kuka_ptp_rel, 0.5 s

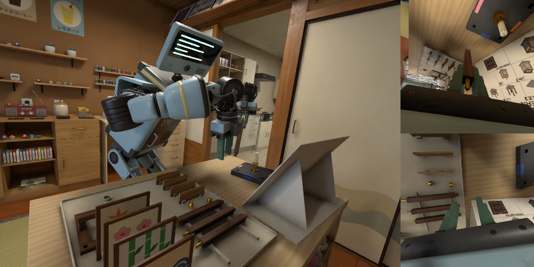R joints 112 60 -64 93 96 -101 50, 532 -355 185, 0 21 -98, 28 94 20, 36. L joints 125 21 -76 91 102 -75 -24, 528 -31 243, 1 -52 -85, 100 -6 5, 18. Torso joints 329. Base. Camera 659 -931 360, -35 92 -19, 92 37 9

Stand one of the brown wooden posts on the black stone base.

R: PTP_REL {A1 -2.20, A2 -0.20, A3 -3.67, A4 -10.01, A5 -7.28, A6 2.78, A7 33.26}
L: PTP_REL {A1 6.21, A2 -3.06, A3 -8.22, A4 -9.29, A5 0.51, A6 -10.75, A7 36.30}
L: GRIP(0.0)
